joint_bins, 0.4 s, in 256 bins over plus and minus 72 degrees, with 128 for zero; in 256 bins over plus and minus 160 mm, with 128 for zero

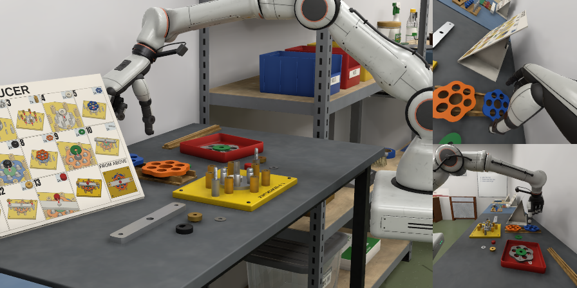R joints 7 44 59 15 73 -92, 801 39 100, -2 0 -100, 62 79 -1, 85, tips 21 -6 177, 21 139 178, 9 62 106, -14 57 94, -31 56 85. Torso joints 450. Base. Camera 159 1693 501, 23 -94 -24, -97 -24 0

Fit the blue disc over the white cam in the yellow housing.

127 133 124 129 128 125 157 128 128 128 128 128 128 128 128 128 128 128 128 128 128 128 128 128 128 128
